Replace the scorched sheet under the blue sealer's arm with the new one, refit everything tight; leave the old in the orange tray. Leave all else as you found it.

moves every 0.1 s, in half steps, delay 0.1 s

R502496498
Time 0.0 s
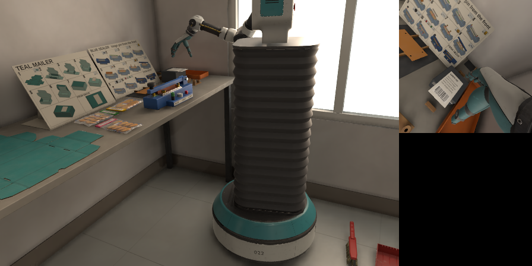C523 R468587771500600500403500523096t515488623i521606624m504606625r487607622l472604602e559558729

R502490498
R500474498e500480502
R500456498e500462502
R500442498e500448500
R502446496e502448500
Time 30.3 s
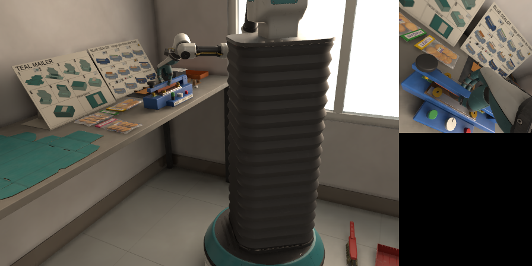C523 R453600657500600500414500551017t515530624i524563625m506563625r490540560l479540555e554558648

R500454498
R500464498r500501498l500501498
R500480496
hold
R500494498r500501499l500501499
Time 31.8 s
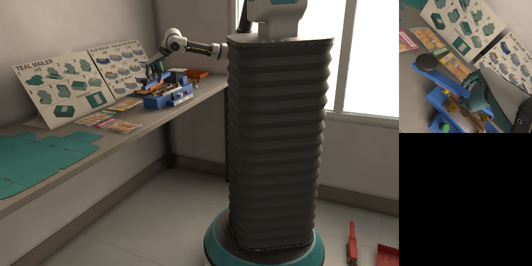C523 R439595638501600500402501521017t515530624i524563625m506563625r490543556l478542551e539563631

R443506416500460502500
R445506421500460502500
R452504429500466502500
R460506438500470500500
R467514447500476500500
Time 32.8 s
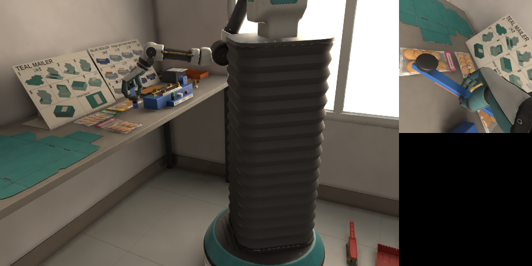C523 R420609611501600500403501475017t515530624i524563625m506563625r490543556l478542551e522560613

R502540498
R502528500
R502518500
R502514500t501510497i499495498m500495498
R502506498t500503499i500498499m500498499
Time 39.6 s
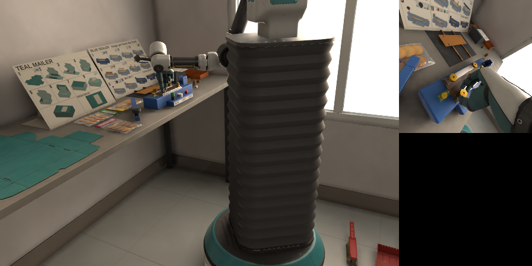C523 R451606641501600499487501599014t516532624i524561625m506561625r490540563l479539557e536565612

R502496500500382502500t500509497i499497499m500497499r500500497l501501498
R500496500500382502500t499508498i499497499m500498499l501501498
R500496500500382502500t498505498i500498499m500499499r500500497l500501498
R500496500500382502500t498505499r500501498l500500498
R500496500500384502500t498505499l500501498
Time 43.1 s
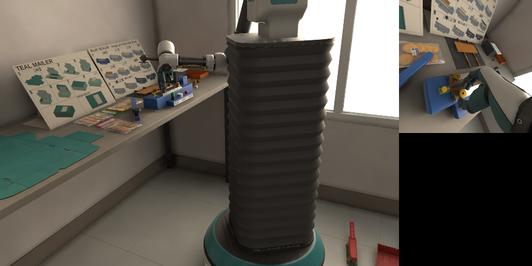C523 R451606641500600499486501599027t515526624i523568625m507567625r490540566l479539559e534565612

R500496496500468498500t500504500i500497500m500496500
R504496498500406500500t500499500i500497500
R506494499500386500500i500497500
R504496498500382500500t500510497i500497499m499496498
R500498498500382500500t502527491i499490497m499490495r500500497l500500498
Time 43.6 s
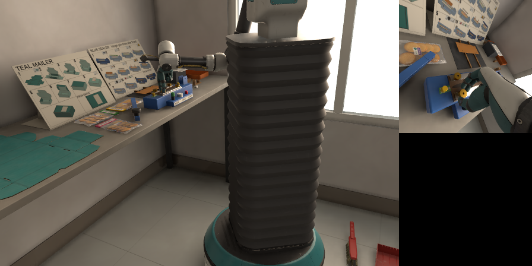C523 R451605641501600500455501589020t515527624i523563625m507562625r490540566l479539559e544566617

R498498498500382502500t504536484i498485494m499485492l501500497
R498496498500380502500t503531486m499487494r500500497
R498496498500384502500t503529488m499488495r500500497l501501498
R498496498498392502500t502526490i497487496r500500497l501500498
R498496498498396500500t501522492i498489497m501491496l500500498
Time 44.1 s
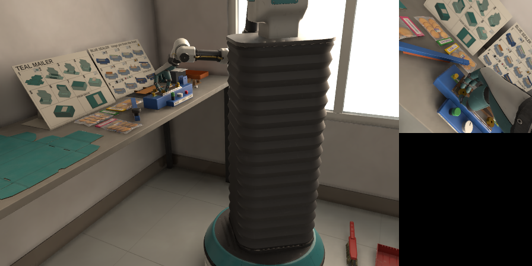C523 R451606641500600501400500510012t517534623i524562624m505559624r490540562l479540556e555560643

R498496498498400500500t500517494i498493498m501493497r500500497l500500498
R498496498498402500500t499512496i499494498m501495498l500500498
R498498496498402500500t498507498i499496499m501497499r500501497l500501498
R498498496498402500500t498505498i499497499m501498499l500501498
R500498496498398500500t498505499i499496499
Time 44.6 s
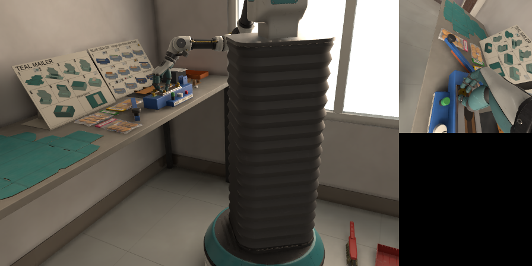C523 R451606641500600501427501431014t516533624i524563625m506560624r490541558l479540553e544550659

R500496496500392500500r499501499l500501499
R500498496500388500500t500503499i500498499m500498499r500501500
R500498498500384500500t501500500i501500500m500499500r500500501l500500501
R502496498498406498500t501498500i500503500m500502500r500499501
R502496496500448498500
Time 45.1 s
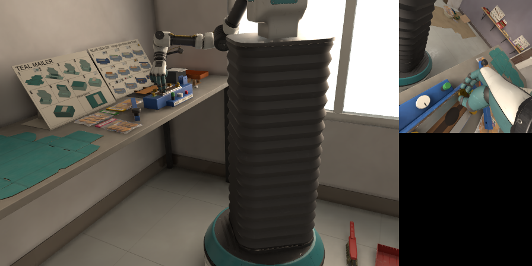C523 R450605641499600500512500401016t516531624i524563625m506561624r490541558l478541552e519549648

hold
Ri500499500
hold
Rt499501499
R500496498500500500500
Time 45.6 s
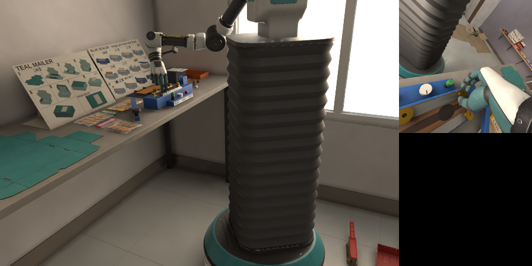C523 R451605641500600500526500403019t516529624i524564625m506563624r490540558l478541553e517549646

R500498500500524500500t499496500i500504501m500506501r500500502l501499502
R502498500500568500500t499494501i500505501m500507501r500500504l501498503
R504498500500602500500l500499502
R506496499500614500500t500498500i500502500m500502500r500500502l500500502
R504494496500612502500r500500502l500500502
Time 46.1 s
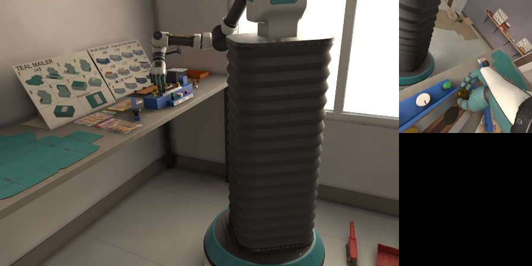C523 R450606641501600501478501402030t515524625i524569626m506569625r490540562l478539555e533550656

R502494496500606502500r500500502
R500496496500602502500r500500502l500500502
R498498496500600502500r500500502l500500502
R498498496500598502500r500500502
R498496496502600502500r500500502
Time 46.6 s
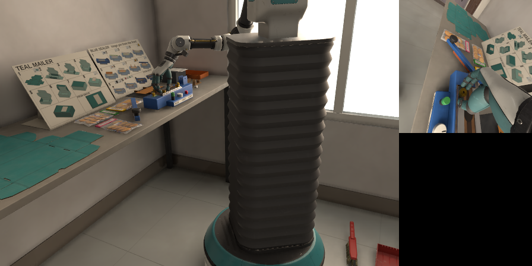C523 R451606641501600500414501448029t515525624i524569625m506569625r490540564l478539558e549553657

R500496498502604502500l501500501
R500498498502610500500
R500498498502614500500
R498498498502618500500
R498498498502618500500
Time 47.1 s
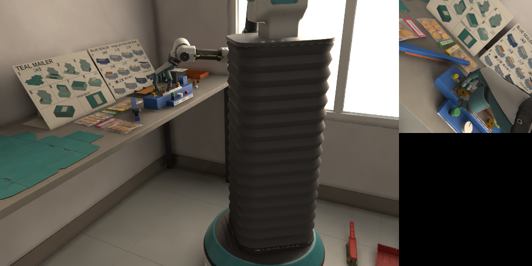C523 R451605641500600499411501545030t515525624i524569625m506569625r490540566l479539559e552565627

R498498496502618498500
R500498496502620498500
R500496498502620498500t500504500i500496500m500496500
R500496498502618498500
R498494498502578498500i500494500m500496500
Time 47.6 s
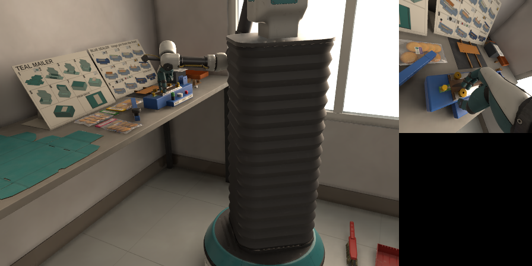C523 R451606641499600499491501600026t515526624i524567626m506568625r490540566l479539559e531564611

R500494498502494498500t500503500m500496500
R502496498502422498500t500503500
R506496499502388500500t500499500m501500500
R504496498502382500500t500507499i499496499m500497499r500500499l500500499
R502496500500382500500t501518495i498490497m500492497r500500497l500500497
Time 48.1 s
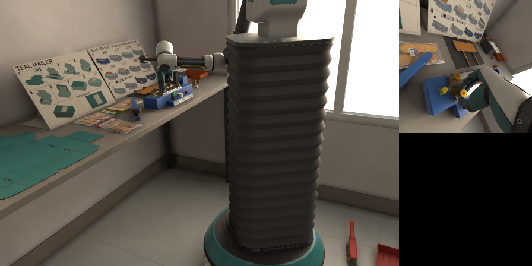C523 R451606641500600500460501592019t515528624i524562625m506564625r490540566l479539559e543566616

R500496500500380500500t503527490i498486495m499488495
R498496498500378502500t502522491i498487495m499492496r500500497
R498496498500382502500t501520493i498488496m500493497r500500497l501501498
R498496498498390502500t501516495i498489497m500495498l501501498
R500496498498394502500t501514496i499490497m500496499r500500497l501501498
